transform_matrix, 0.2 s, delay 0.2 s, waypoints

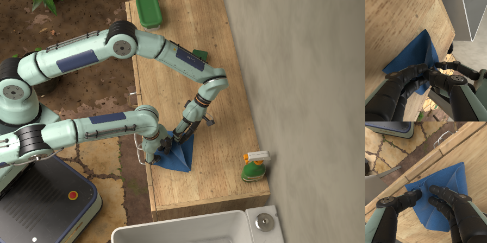R 541 394 846, 13 8 -99, -9 99 7, 15, tips 0 -21 176, 15 16 178, -15 16 178. L 569 471 884, -10 -63 -77, -6 -77 64, 0, tips 0 3 172, 15 -5 175, -15 -6 177. Camera 1002 -119 2509, -25 36 -90, 81 59 1
right matrix: -0.988 -0.087 0.126 0.541 -0.077 0.994 0.082 0.394 -0.133 0.071 -0.989 0.846; gripper: 0.015; thumb: 0.000 -0.021 0.176; index: 0.015 0.016 0.178; middle: -0.015 0.016 0.178
left matrix: 0.993 -0.061 -0.101 0.569 -0.111 -0.765 -0.634 0.471 -0.039 0.641 -0.767 0.884; gripper: 0.000; thumb: 0.000 0.003 0.172; index: 0.015 -0.005 0.175; middle: -0.015 -0.006 0.177

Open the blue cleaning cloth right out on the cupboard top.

right matrix: -0.989 -0.086 0.122 0.540 -0.072 0.991 0.113 0.399 -0.130 0.103 -0.986 0.844; gripper: 0.006; thumb: 0.000 -0.017 0.177; index: 0.015 0.011 0.178; middle: -0.015 0.011 0.178
left matrix: 0.993 -0.061 -0.101 0.569 -0.112 -0.765 -0.634 0.472 -0.039 0.641 -0.766 0.884; thumb: 0.000 -0.015 0.162; index: 0.015 0.010 0.167; middle: -0.015 0.012 0.167
